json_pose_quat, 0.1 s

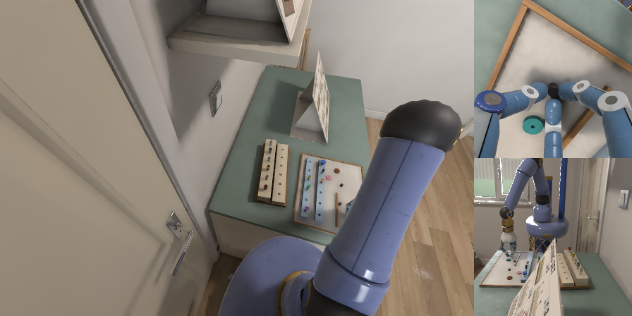R 391 -175 23, -8 1 -100, 0 100 1, 10, tips 0 -15 146, 13 8 146, -8 5 144. Base. Camera 11 172 782, 57 17 -80, 28 -96 0
{"arm": {"position": [0.391, -0.175, 0.023], "rotation": [0.040, -0.001, -0.999, -0.005], "gripper": 0.010, "thumb": [0.000, -0.015, 0.146], "index": [0.013, 0.008, 0.146], "middle": [-0.008, 0.005, 0.144]}, "base": [0.000, 0.000, 0.000]}

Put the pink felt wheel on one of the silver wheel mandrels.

{"arm": {"gripper": 0.016, "thumb": [0.000, -0.019, 0.146], "index": [0.016, 0.009, 0.145], "middle": [-0.011, 0.007, 0.144]}}
